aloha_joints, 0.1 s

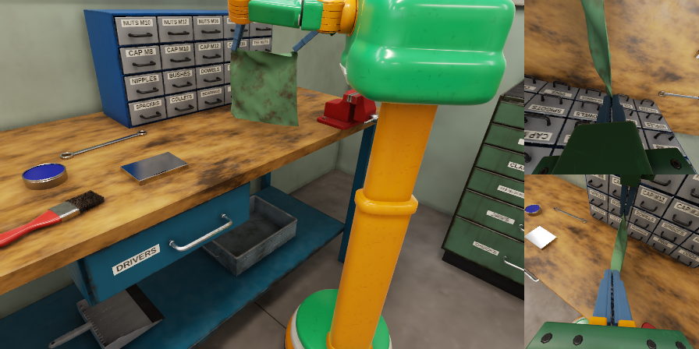R joints 82 -17 -70 106 -124 79 43, 238 236 1158, 19 70 -69, 97 -26 0, 1. L joints 98 84 -70 99 78 -114 -105, 317 429 1143, 10 25 -96, -91 41 1, 2. Torso joints 900. Camera -830 361 1293, 88 -3 -48, -1 -100 4
[1.703, 1.466, -1.226, 1.726, 1.361, -1.990, -1.839, 0.03, 1.428, -0.302, -1.226, 1.852, -2.169, 1.386, 0.750, 0.02, 0.900]

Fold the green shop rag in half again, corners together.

[1.697, 1.467, -1.229, 1.715, 1.353, -1.978, -1.855, 0.02, 1.426, -0.297, -1.227, 1.860, -2.175, 1.383, 0.753, 0.00, 0.900]
